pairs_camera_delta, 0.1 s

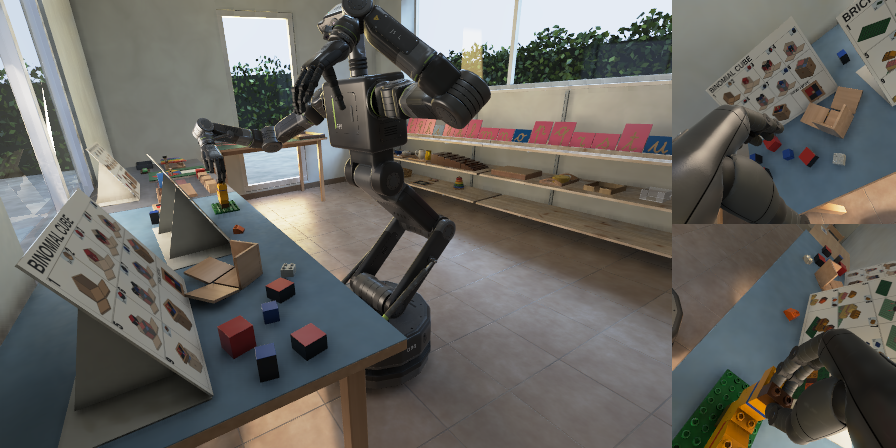R -462 -181 1382, 8 96 26, 50 19 -85, 14, tips 16 32 124, 23 62 125, 6 60 126, -10 43 56, -22 42 50. L -36 -272 803, 6 94 34, 85 -23 48, 96, tips 15 12 123, 21 -106 124, 4 -106 125, -13 -107 122, -28 -104 102. Base. Camera 1146, -6 -94 -34

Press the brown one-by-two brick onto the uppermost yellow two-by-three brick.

R: position x=-2 y=-20 z=-8 rotation rx=-0.1 ry=+0.0 rz=+0.1 grip=+3 thumb thumb_x=+0 thumb_y=-2 thumb_z=+0 index index_x=+0 index_y=+3 index_z=+0 middle middle_x=+0 middle_y=+3 middle_z=+0 ring ring_x=+0 ring_y=+0 ring_z=+0 little little_x=+1 little_y=-1 little_z=+0 | L: position x=+0 y=+0 z=+0 rotation rx=+0.0 ry=+0.0 rz=+0.1 | base forward=+0 left=+0 turn_left=+0.0
